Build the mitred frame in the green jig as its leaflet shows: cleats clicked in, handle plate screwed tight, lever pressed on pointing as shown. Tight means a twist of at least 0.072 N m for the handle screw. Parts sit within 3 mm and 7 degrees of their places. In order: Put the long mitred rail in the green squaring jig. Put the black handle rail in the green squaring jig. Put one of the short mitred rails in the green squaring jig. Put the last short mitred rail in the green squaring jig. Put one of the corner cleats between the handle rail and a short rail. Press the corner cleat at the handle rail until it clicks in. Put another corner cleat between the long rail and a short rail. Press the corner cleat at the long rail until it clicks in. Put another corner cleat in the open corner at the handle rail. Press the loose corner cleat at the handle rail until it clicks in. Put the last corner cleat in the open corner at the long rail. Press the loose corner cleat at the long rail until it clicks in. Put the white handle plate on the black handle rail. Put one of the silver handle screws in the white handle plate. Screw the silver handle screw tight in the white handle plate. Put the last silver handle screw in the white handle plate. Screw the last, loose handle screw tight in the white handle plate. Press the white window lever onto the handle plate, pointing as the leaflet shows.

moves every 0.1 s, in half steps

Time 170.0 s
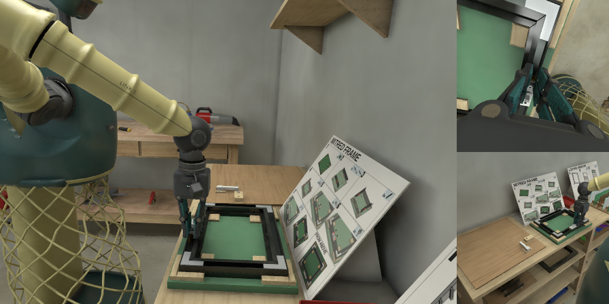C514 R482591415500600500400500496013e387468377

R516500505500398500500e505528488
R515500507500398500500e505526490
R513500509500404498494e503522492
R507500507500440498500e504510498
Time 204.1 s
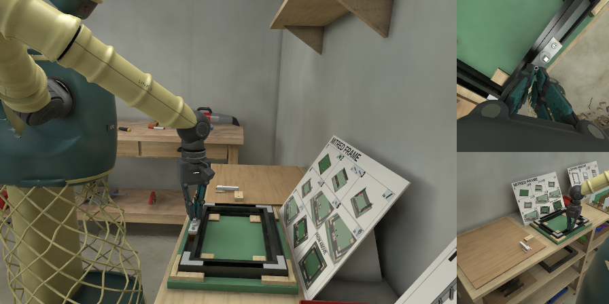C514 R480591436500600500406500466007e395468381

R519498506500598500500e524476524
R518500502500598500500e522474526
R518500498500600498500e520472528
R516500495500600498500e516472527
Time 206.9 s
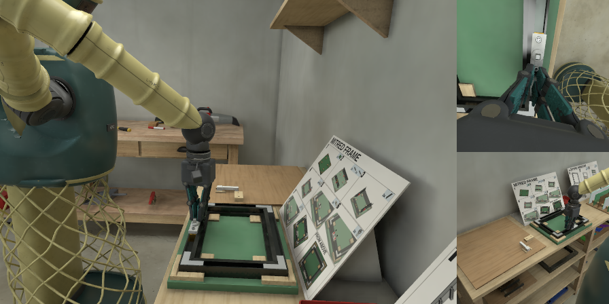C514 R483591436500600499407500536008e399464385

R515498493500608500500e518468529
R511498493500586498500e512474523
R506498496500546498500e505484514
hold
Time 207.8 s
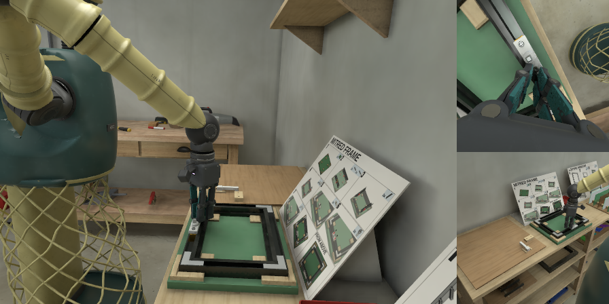C514 R485591435500600500436500577013e402459389

hold
R496500504500478500500
R491500509500434500500e488520481
R485498509500402500500e482530471
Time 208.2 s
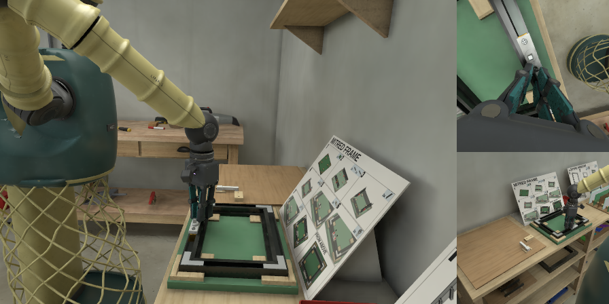C514 R485591436500600500420500560013e401461388

R480498506500392500500e477532470
R482500504500394500500e477530470
R482500502498394500500e478530472
R482500498498396500500e478528474
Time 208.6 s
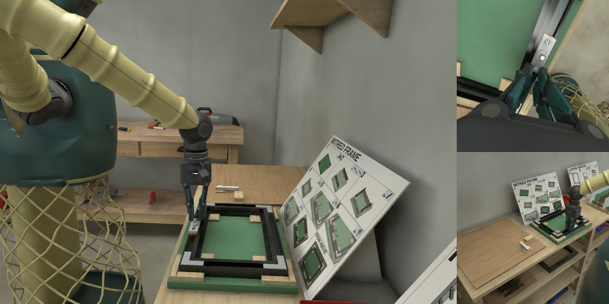C514 R481591436500600499402500482013e396468381

R484500495500398500500e476528476
R487500493500410502494e480524480
R494500495500448502500
hold
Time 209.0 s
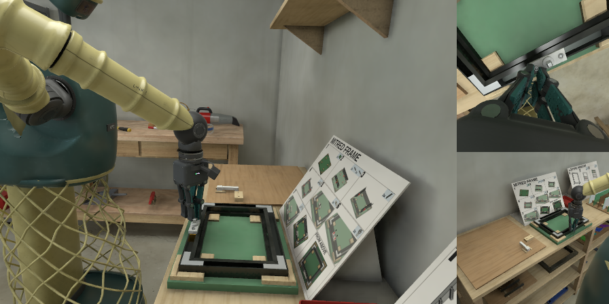C514 R478591435500600500430500428008e392473377

R500498502500498500497
R500500504500510500500
R507500507500548500500
R511500511500584500500e522478520
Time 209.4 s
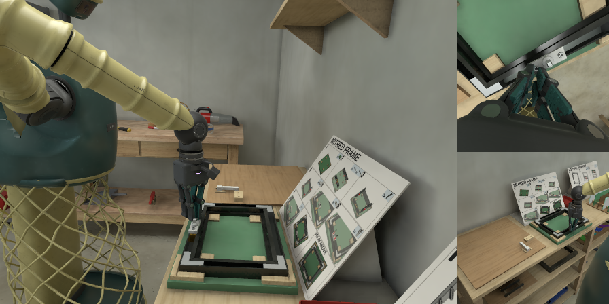C514 R478591435500600500421500439008e393471378

R515500511500600498500e522476522
R517500507500604498500e522474524
R518500502500606500500e524474526
R518500498500608500500e522472526
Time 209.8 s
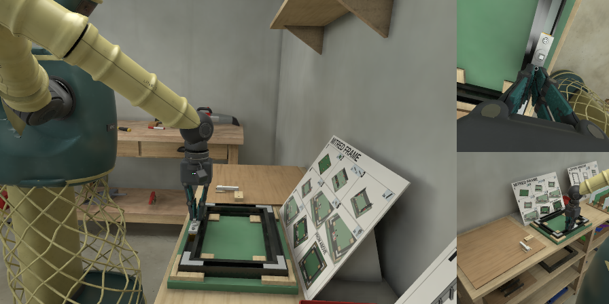C514 R482591436500600499401500513008e399465384

R518500494500610498500e518470527
R513498491500604498506e514470527
R507498493500570498500
R504498498500528500500
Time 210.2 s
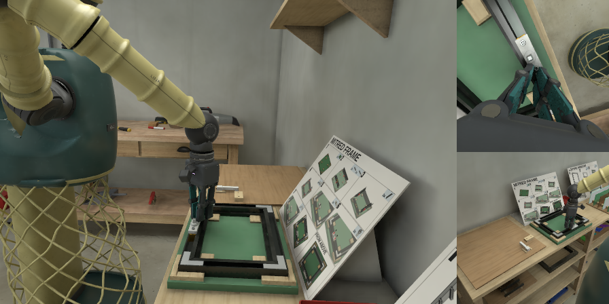C514 R485591435500600500431500572012e402460389

R500498500500506500500
R500500500500498500500
R495500506500462500500
R489500511500418500500e486524477
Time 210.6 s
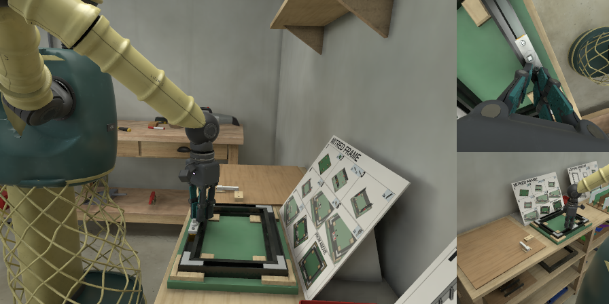C514 R485591435500600500427500569014e402460388

R483500509500396500500e479532470
R482500506500394500500e477532470
R482500502500396500500e478530472
R482498500500396500500e478528474
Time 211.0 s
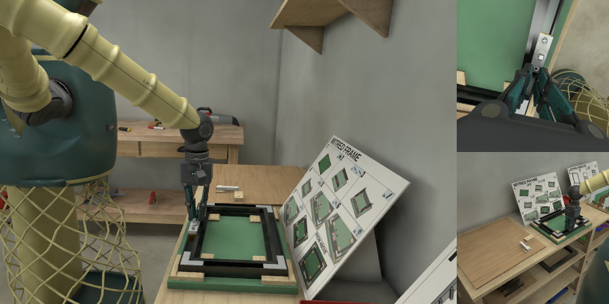C514 R481591436500600500400500496014e397467382

R484498497498398500500e476526474
R483500493500400500500e476528476
R487502493500420500493e480522482
R496500498500460500500
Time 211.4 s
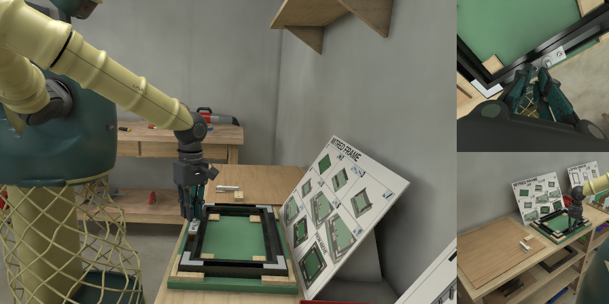C514 R478591435501600500427500431013e392472377

hold
R500498502
R502498504500520500500
R509498507500560500497e515486513
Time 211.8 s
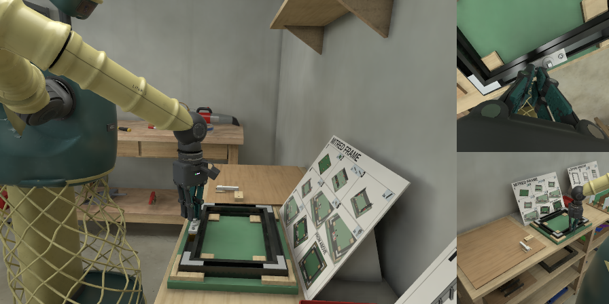C514 R478591435500600500429500429008e392472377

R513498511500590500500e522478520
R517498511500600500500e524474524
R519498506500604498500e524472526
R518498502500602498500e522472526
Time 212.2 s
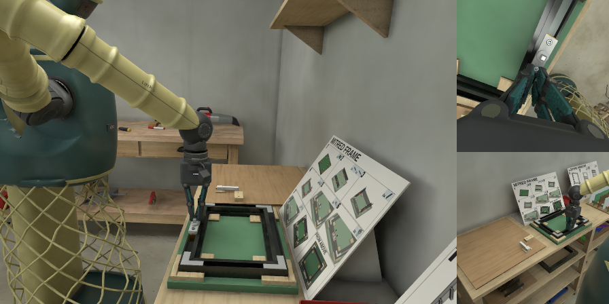C514 R481591436500600500400500499008e397467382

R518498498500604500500e520472526
R516498495500606500500e518472527
R513498491500600498500e516470527
R507498493500562498500e510480517
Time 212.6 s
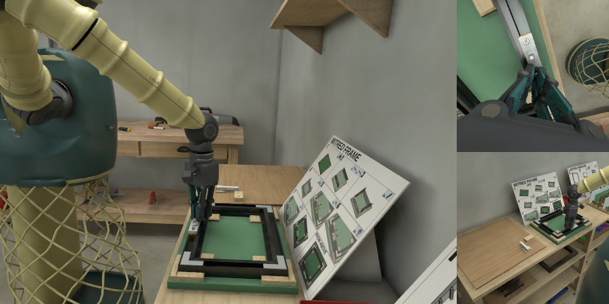C514 R485591435500600500429500570008e401461388

Re503494508
R500498502500502500500
hold
R500498502498500500505
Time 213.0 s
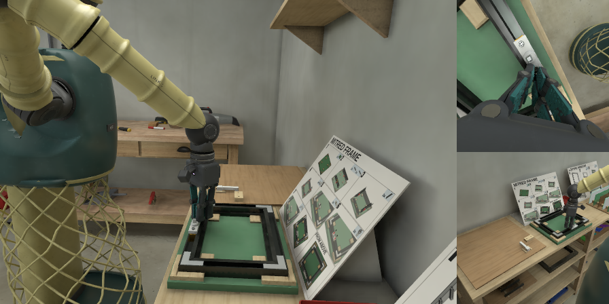C514 R485591435500600500435500576008e402460389

hold
hold
hold
R498500500500492500500
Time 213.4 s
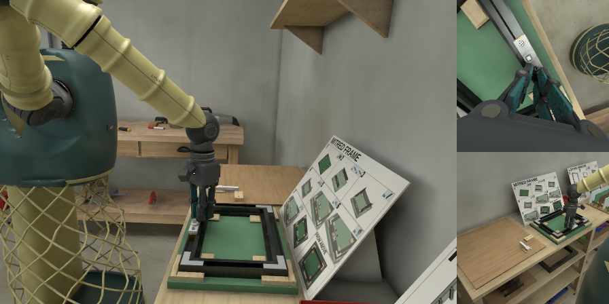C514 R485591435500600499436501576013e402460389

R492500505500454500500e489516483
R487498511500412500500e484528471
R483500508500398500500e479530470
R482500506500396500500e480530474
